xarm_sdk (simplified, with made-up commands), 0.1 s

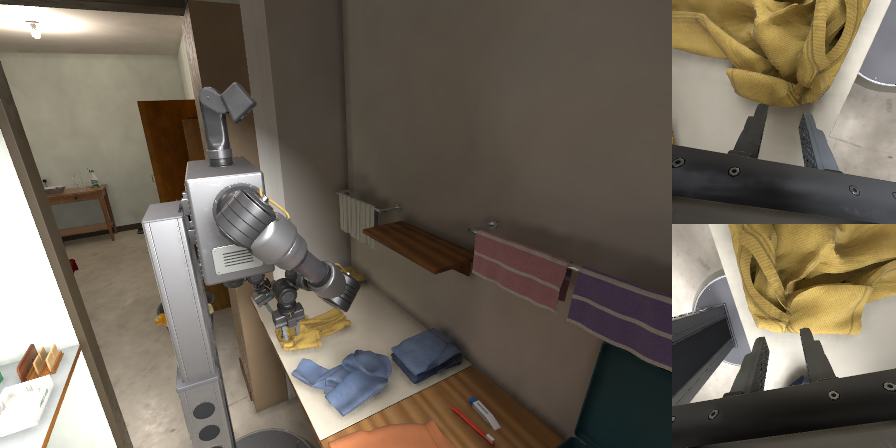R 206 79 78, 6 16 -99, 100 6 7, 35. L 192 246 88, 36 2 -93, -93 -6 -36, 35. Base. Camera 0 -971 874, 34 88 -33, 92 -38 -5
right.set_servo_cartesian([205.6, 78.6, 78.0, 175.7, -8.9, 94.4])
right.set_gripper_position(272)
left.set_servo_cartesian([192.5, 246.1, 88.3, -158.9, -0.3, -86.1])
left.set_gripper_position(273)
base.move(0.0, 0.0, 0.0)

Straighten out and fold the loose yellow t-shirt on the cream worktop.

right.set_servo_cartesian([220.2, 75.6, 81.1, 176.9, -7.6, 94.2])
left.set_servo_cartesian([209.4, 253.4, 90.7, -162.3, 0.4, -86.1])
